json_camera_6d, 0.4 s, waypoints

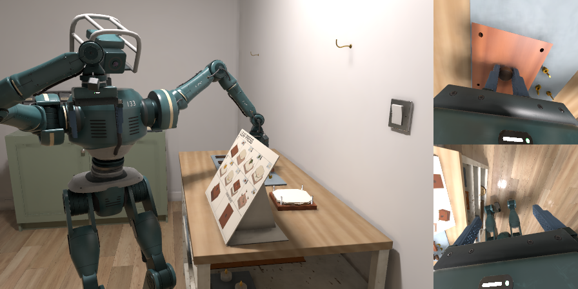R -330 -38 946, 0 97 23, -85 12 -51, 110. L 192 84 1670, 0 97 23, -99 4 -14, 27. Base. Camera 516, 0 -97 -23
{"right": {"position": [-0.330, -0.038, 0.946], "rotation": [0.528, 0.197, -0.826, -0.849, 0.119, -0.514], "gripper": 0.110}, "left": {"position": [0.192, 0.084, 1.670], "rotation": [0.145, 0.230, -0.962, -0.989, 0.036, -0.140], "gripper": 0.027}, "base": [0.000, 0.000, 0.000]}

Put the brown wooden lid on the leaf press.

{"right": {"position": [-0.330, -0.038, 0.945], "rotation": [0.528, 0.197, -0.826, -0.849, 0.119, -0.514], "gripper": 0.110}, "left": {"position": [0.202, 0.071, 1.628], "rotation": [0.137, 0.231, -0.963, -0.991, 0.035, -0.132], "gripper": 0.000}, "base": [0.000, 0.000, 0.000]}
